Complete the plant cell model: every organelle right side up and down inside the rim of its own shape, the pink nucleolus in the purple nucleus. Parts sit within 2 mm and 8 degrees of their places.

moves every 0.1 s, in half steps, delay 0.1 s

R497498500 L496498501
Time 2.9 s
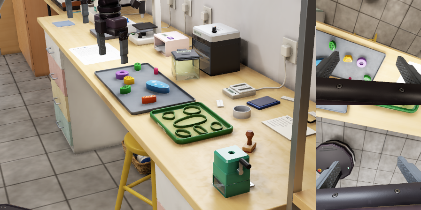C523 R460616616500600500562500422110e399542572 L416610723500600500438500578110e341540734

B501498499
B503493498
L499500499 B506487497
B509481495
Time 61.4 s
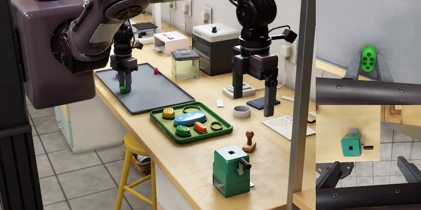C523 R549615517500600500543500410110e481542488 L459674701500600499568500427028e392579716

hold
hold
L497490500
L497476500
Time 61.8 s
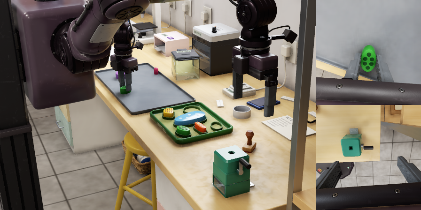C523 R549615517500600500543500410110e481542488 L459674701500600499568500427028e392579716

L499458499
L505448493500498500500
L524452473500492500500
L545462451501486501500
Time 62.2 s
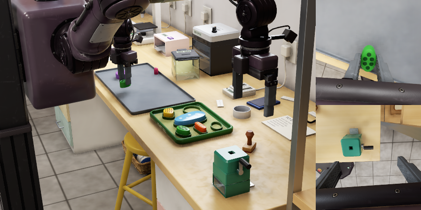C523 R549615517500600500543500410110e481542488 L461664699500600499571499429028e393577716

L557480438501482501500
L561494431500480500500e594468493
L563500429499480499500e596472486
L562500428499480499500
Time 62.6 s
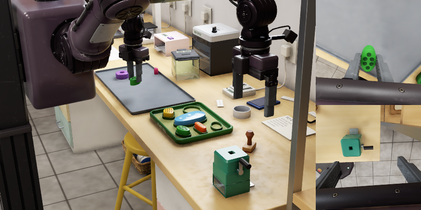C523 R549616517500600500543500410110e481542488 L475661684499600500580501440028e413569715

L560498429499480499500
L561498431499480499500
L563498432499480499500
L561500434500480500500e586492457
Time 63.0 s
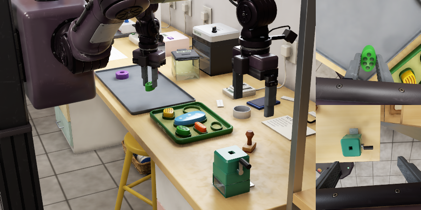C523 R549616517500600500543500410110e481542488 L488661670500600500588500452028e433568709

L560500432501480499500e582478447
L560496432501480499500e576480441
L560496432499480499500e571498444
L560498432499480499500e568508441
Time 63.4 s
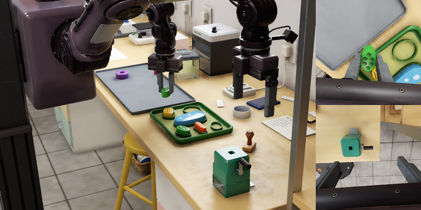C523 R549616517500600500543500410110e480542488 L504661653500600500595500468028e450565697

L560500432500480500500e565508435
L561500434501480499500
L561498434500480497500
L560498432499480499500e549504423
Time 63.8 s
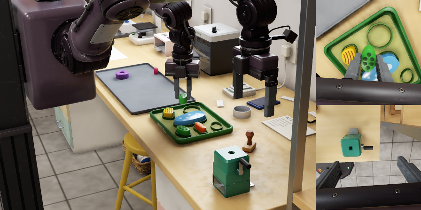C523 R549616517500600500543500410110e480542488 L518661638500600500599500483028e464567682

L560498432499480499500e547500412
L561498434501480499500e541508409
L560504432501480499500e539522403
L555510436500482497500e532528404
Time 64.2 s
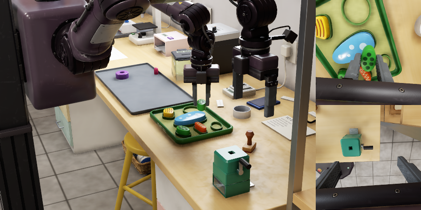C523 R549616517500600500543500410110e480542488 L530661624499600501600501497028e473569661

L535528458499488499500
L515540481
L504536496
L499522501
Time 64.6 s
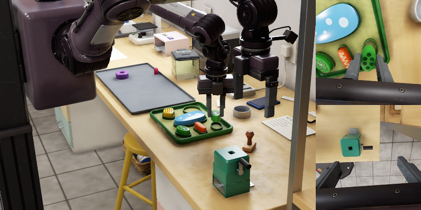C523 R549616517500600500543500410110e480542488 L538669616500600500600500505028e476576652

L497508503
hold
hold
L496500501500498500500
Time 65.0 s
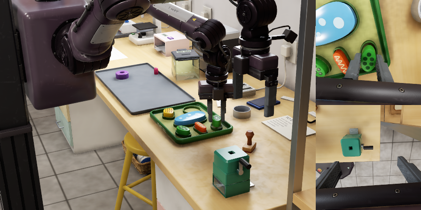C523 R549616517500600500543500410110e480542488 L538670616500600500600500504028e476576652

hold
hold
hold
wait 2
L496496504
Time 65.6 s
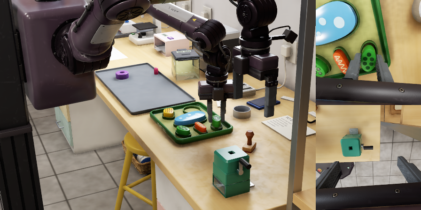C523 R549616517500600500543500410110e480542488 L538670616500600500600500505028e476577652

hold
L496498501
hold
hold
hold
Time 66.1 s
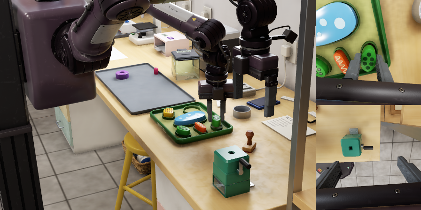C523 R549616517500600500543500410110e480542488 L538670616500600500600500505028e476576652

L499500501
L499504501501502499500
L496506501
L496506501500500500500
L499506501
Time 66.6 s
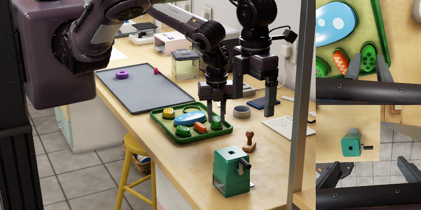C523 R549616517500600500543500410110e480542488 L538672616500600501600500504028e476577652

L499506501
L496508501
L496506501
hold
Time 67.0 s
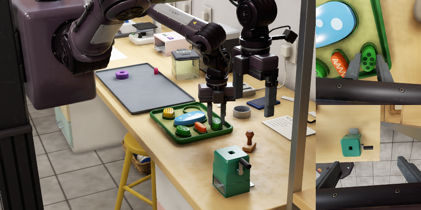C523 R549616517500600500543500410110e480542488 L538673616500600501600500505028e476578651

L497502500
hold
hold
L497498500
hold
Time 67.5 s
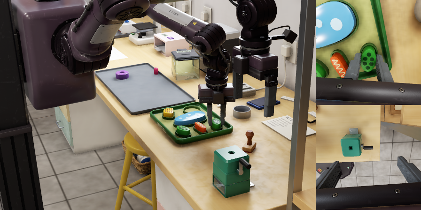C523 R549616517500600500543500410110e480542488 L538673616500600500600500505028e477578651

hold
hold
L496498501500500500514
L496498501500500500507
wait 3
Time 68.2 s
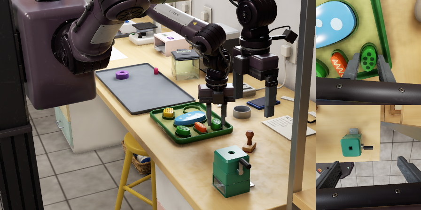C523 R549616517500600500543500410110e480542488 L538673616500600501600500505042e477578651

hold
hold
hold
hold
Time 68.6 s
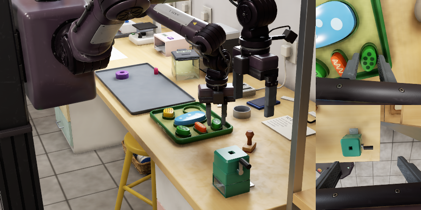C523 R549616517500600500543500410110e480542488 L538673616500600501600500505035e476578651

L497494500
L497486500
L496474501
L494470503
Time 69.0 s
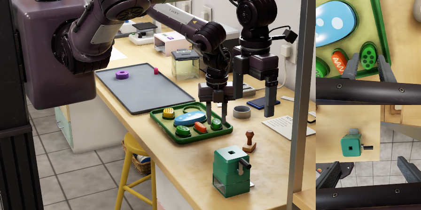C523 R549616517500600500543500410110e480542488 L538670616500600501600500505035e476577652

L496478501
L497488500
L497494500
hold
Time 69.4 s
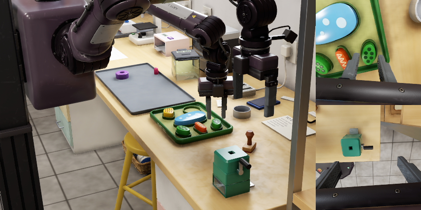C523 R549616517500600500543500410110e480542488 L538668616500600501600500505035e476575652

L496498501
hold
L496496504499500499539
L492492510
L486488518500498500500
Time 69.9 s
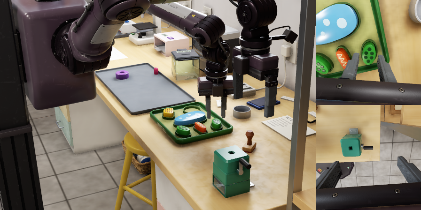C523 R549616517500600500543500410110e480542488 L537666617500600500600500505038e476574654

L479482530500496500500
L470482541500496500500
L459488556500496500500
L451494568500494500500
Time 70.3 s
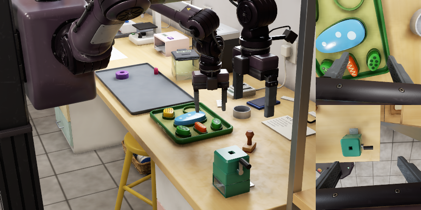C523 R549616517500600500543500410110e480542488 L531664626500600501600499508074e472571666

L447496575500494500500e465488578
L445498579500494500500e460488574
L444500584500494500500e455492573
L444500584499494501500e450494570
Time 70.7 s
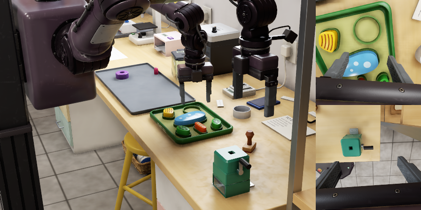C523 R549615517500600500543500410110e480542488 L520664643501600500599499512074e462568684

L444500584499494501500
L444500581500494500500
L445498579500494500500
L445498579501494501500
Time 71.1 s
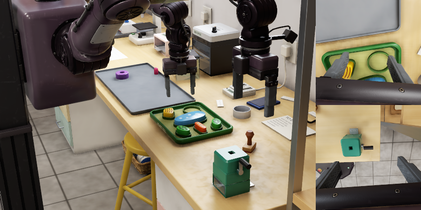C523 R549615517500600500543500410110e480542488 L506664664501600500598499518074e448568699

L444500581501494501500e437496544
L444500581500494500500e436498539
L444500581500494500500e432502538
L445500582500494500500e432504532
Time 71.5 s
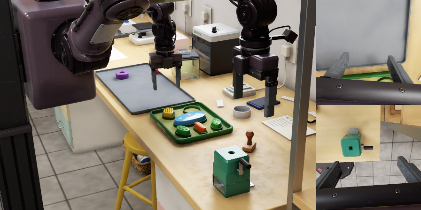C523 R549615517500600500543500410110e480542488 L496664679501600500598499522074e432567709

L447500581500494500500
L447500581500494500500
L445500579500494500500
L445500579500494500500
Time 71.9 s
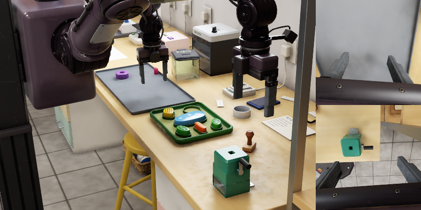C523 R549616517500600500543500410110e481542488 L484664697501600500597499526074e416570715

L445500579501492501500e441510510
L444500581501492501500e443508506
L445498579500494500500e442512504
L444500581500494500500e450516502
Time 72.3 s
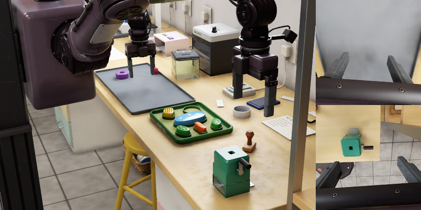C523 R549615517500600500543500410110e481542488 L470664717501600499595500532074e401573716

L444500581500494500500
L444500581500494500500
L445498579501494501500
L448504574501494501500
